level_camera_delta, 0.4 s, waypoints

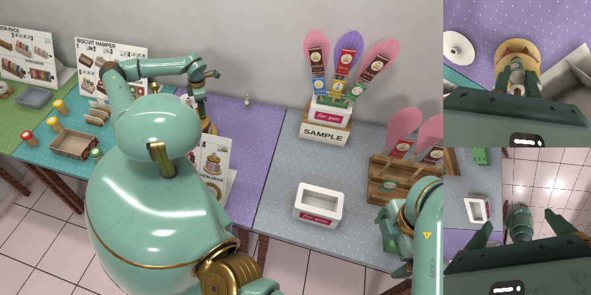R 330 671 219, 0 100 0, -3 0 -100, 110. L -143 867 888, 0 100 0, 22 0 -98, 29. Base. Camera 1049, -5 79 61, 100 6 0

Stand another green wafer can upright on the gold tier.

R500500500 L498504500500500500490 B500500499
